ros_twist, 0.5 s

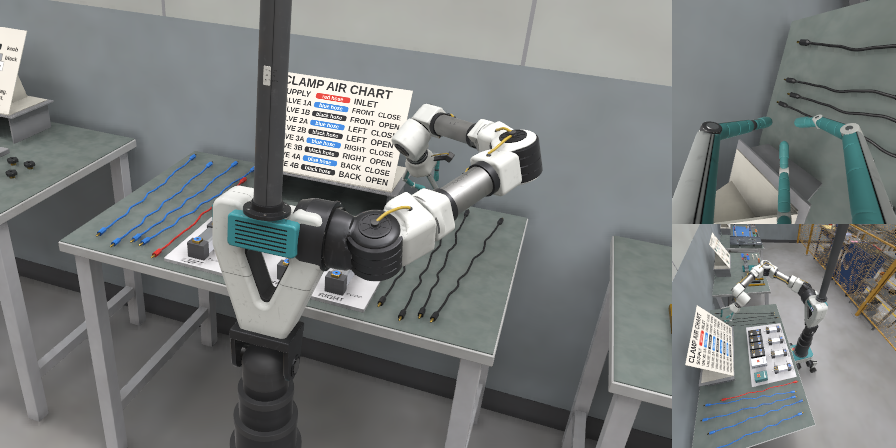R 771 -197 970, 67 -15 -73, -68 27 -68, 39, tips 0 -27 199, 21 13 199, -21 13 199. Base. Camera -999 -439 1803, 84 25 -48, 31 -95 5

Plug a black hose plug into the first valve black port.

twist: {linear: {x: 0.131, y: -0.041, z: -0.098}, angular: {x: -0.16, y: -0.15, z: 0.32}}
gripper: {position: 0.021}
thumb: {thumb_x: 0.000, thumb_y: 0.004, thumb_z: 0.002}
index: {index_x: -0.002, index_y: -0.002, index_z: 0.002}
middle: {middle_x: 0.002, middle_y: -0.002, middle_z: 0.002}
cmd_vel: {linear: {x: 0.000, y: 0.000}, angular: {z: 0.000}}
